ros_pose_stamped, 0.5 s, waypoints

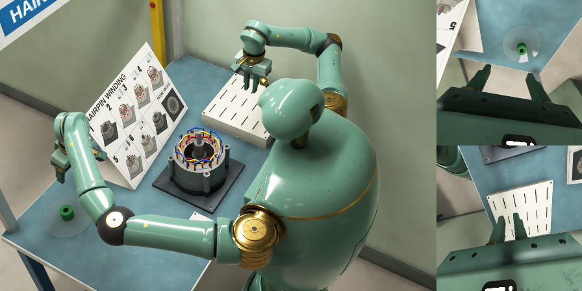R 352 -331 228, 0 0 -100, 100 0 0, 18. L 650 218 206, 27 -1 -96, 0 100 -1, 76. Base. Camera -148 823 1334, 31 -59 -74, -87 -49 2
right_pose: {position: {x: 0.3525, y: -0.3309, z: 0.2283}, orientation: {x: 0.706, y: 0.708, z: 0.001, w: 0.001}}
right_gripper: {position: 0.0185}
left_pose: {position: {x: 0.6504, y: 0.2183, z: 0.2060}, orientation: {x: 0.001, y: 0.991, z: -0.004, w: 0.137}}
left_gripper: {position: 0.0756}
base: {forward: 0.0000, left: 0.0000, turn_left: 0.000}

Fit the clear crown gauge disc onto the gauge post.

right_pose: {position: {x: 0.3527, y: -0.3311, z: 0.2279}, orientation: {x: 0.706, y: 0.708, z: 0.000, w: 0.000}}
left_pose: {position: {x: 0.6863, y: 0.2599, z: 0.1154}, orientation: {x: 0.002, y: 0.983, z: -0.005, w: 0.186}}
base: {forward: 0.0000, left: 0.0001, turn_left: 0.000}
